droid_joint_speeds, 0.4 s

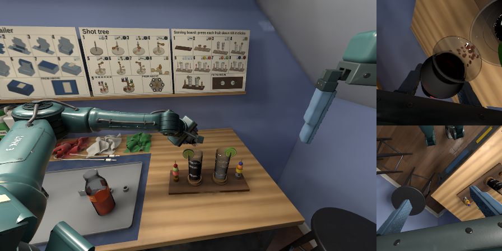R joints 120 29 -72 100 -55 115 -97, 338 -101 406, 0 0 -100, 0 100 0, 110. L joints 100 58 -106 112 45 -57 137, 580 255 179, 76 0 -65, -59 41 -69, 58. Torso joints 436. Base. Head 26 29. Camera 112 40 511, 79 38 -48, 43 -90 0

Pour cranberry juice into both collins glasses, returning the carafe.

[0.01, -0.01, 0.00, -0.01, 0.00, 0.01, 0.00, 0.00, 0.08, -0.02, -0.11, 0.07, -0.19, -0.04, 0.11, 0.58, -0.005, 0.000, 0.000, 0.000, 0.00, 0.00]
